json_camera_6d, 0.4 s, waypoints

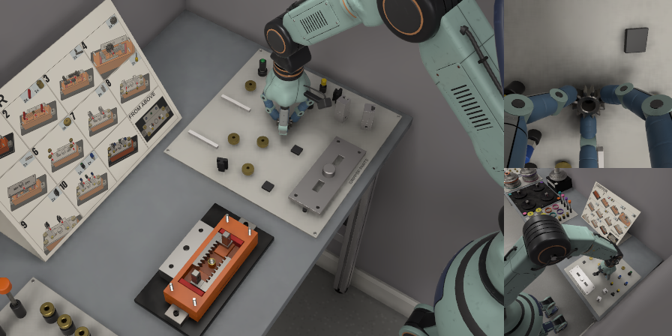R 70 -102 1471, 0 58 81, -93 31 -22, 28, tips 0 -21 147, 19 12 146, -19 12 146. Base. Camera 1153, 0 -58 -81
{"arm": {"position": [0.070, -0.102, 1.471], "rotation": [0.379, 0.753, -0.538, -0.926, 0.307, -0.222], "gripper": 0.028, "thumb": [0.000, -0.021, 0.147], "index": [0.019, 0.012, 0.146], "middle": [-0.019, 0.012, 0.146]}, "base": [0.000, 0.000, 0.000]}

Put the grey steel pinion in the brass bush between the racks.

{"arm": {"position": [0.069, -0.113, 1.455], "rotation": [0.379, 0.753, -0.538, -0.926, 0.307, -0.222], "gripper": 0.013, "thumb": [0.000, -0.015, 0.144], "index": [0.012, 0.007, 0.143], "middle": [-0.012, 0.007, 0.143]}, "base": [0.000, 0.000, 0.000]}
